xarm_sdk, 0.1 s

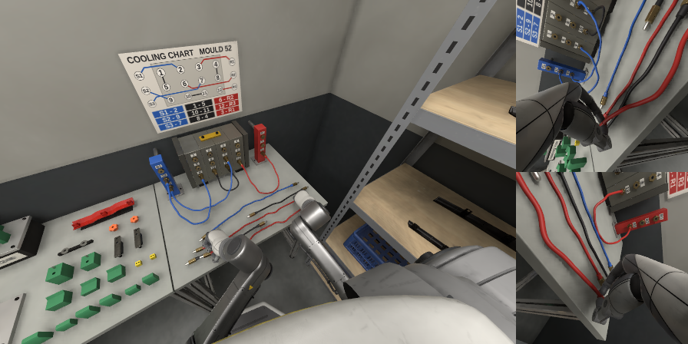R 475 -381 25, 13 -55 -82, 98 19 3, 0, tips 18 38 122, 19 61 124, 7 47 71, -11 44 63. L 394 65 43, -5 50 -86, -99 -15 -3, 0, tips 18 -39 122, 19 -61 124, 7 -47 71, -11 -45 63. Base. Camera 128 -27 714, 65 -22 -72, -32 -95 0
right.set_servo_cartesian([474.6, -380.7, 25.5, 178.0, 34.6, 99.8])
right.set_gripper_position(0)
right.move_thumb(17.7, 38.3, 122.0)
right.move_index(19.0, 60.6, 123.6)
right.move_middle(7.2, 47.4, 71.1)
right.move_ring(-10.8, 44.4, 63.3)
left.set_servo_cartesian([394.2, 65.5, 43.0, -178.2, 30.4, -80.4])
left.set_gripper_position(0)
left.move_thumb(17.8, -39.2, 122.1)
left.move_index(19.1, -61.3, 123.6)
left.move_middle(6.6, -47.5, 70.5)
left.move_ring(-10.6, -44.7, 62.5)
base.move(0.0, 0.0, 0.0)

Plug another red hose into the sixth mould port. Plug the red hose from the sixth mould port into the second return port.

right.set_servo_cartesian([477.6, -375.6, 40.2, 178.2, 34.8, 101.3])
right.move_thumb(17.8, 42.6, 120.6)
right.move_index(19.5, 56.5, 121.9)
right.move_middle(7.2, 47.8, 70.1)
right.move_ring(-10.8, 44.6, 62.7)
left.set_servo_cartesian([409.5, 56.1, 69.0, -178.9, 30.8, -85.4])
left.move_thumb(18.8, -44.4, 120.1)
left.move_index(19.9, -55.5, 120.8)
left.move_middle(6.6, -47.9, 69.3)
base.move(0.1, 0.0, 0.0)
